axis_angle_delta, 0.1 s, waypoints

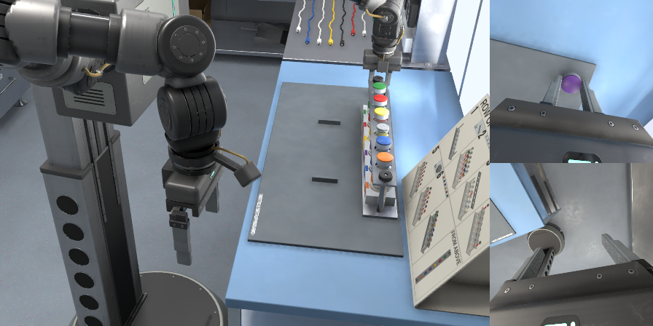R 394 -487 319, 0 0 -100, 0 -100 0, 110. L 579 591 28, 0 0 -100, 99 14 0, 36. Base. Camera 651 -1112 915, -23 78 -58, 96 28 0

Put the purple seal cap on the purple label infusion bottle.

right position: 0.0 0.0 0.0
left position: 0.1 -0.1 3.9; rotation: -0.09 0.01 -1.00 0.9; gripper: 2.6
base: 0.0 0.0 0.1
